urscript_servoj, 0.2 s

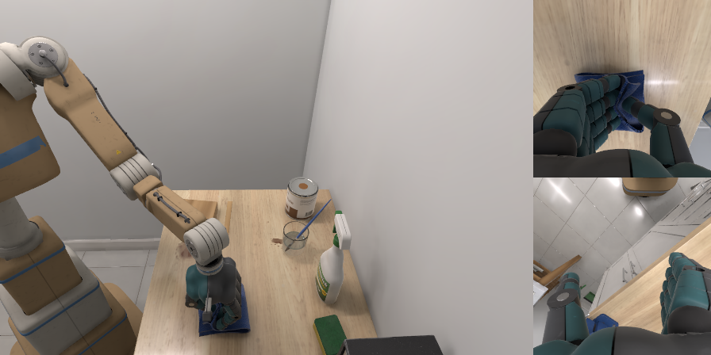R joints 55 15 62 18 -115 -81, 659 -242 1108, 0 0 -100, 0 100 0, 156, tips 0 -96 181, 43 93 184, 14 93 184, -14 93 184, -43 93 184. L joints 40 12 63 12 -100 51, 627 255 955, 3 1 -100, -71 -70 -3, 1, tips 0 13 177, 43 -14 182, 14 -14 182, -14 -14 182, -43 -14 182. Torso joints 689. Camera 982 -21 1757, -48 61 -63, 75 65 6
servoj([0.9551, 0.2701, 1.0849, 0.3100, -2.0068, -1.4095]) # right
rq_move(0) # right
set_thumb([0.000, -0.096, 0.181]) # right
set_index([0.043, 0.093, 0.184]) # right
set_middle([0.014, 0.093, 0.184]) # right
set_ring([-0.014, 0.093, 0.184]) # right
set_little([-0.043, 0.093, 0.184]) # right
servoj([0.7025, 0.2018, 1.0958, 0.2125, -1.7396, 0.8881]) # left
rq_move(253) # left
set_thumb([0.000, 0.013, 0.177]) # left
set_index([0.043, -0.014, 0.182]) # left
set_middle([0.014, -0.014, 0.182]) # left
set_ring([-0.014, -0.014, 0.182]) # left
set_little([-0.043, -0.014, 0.182]) # left
set_torso([0.689])

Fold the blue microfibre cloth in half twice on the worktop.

servoj([0.6997, 0.1997, 1.0861, 0.2099, -1.7272, 0.8862]) # left
rq_move(255) # left
set_thumb([0.000, 0.001, 0.171]) # left
set_index([0.043, -0.009, 0.180]) # left
set_middle([0.014, -0.009, 0.180]) # left
set_ring([-0.014, -0.009, 0.180]) # left
set_little([-0.043, -0.009, 0.180]) # left
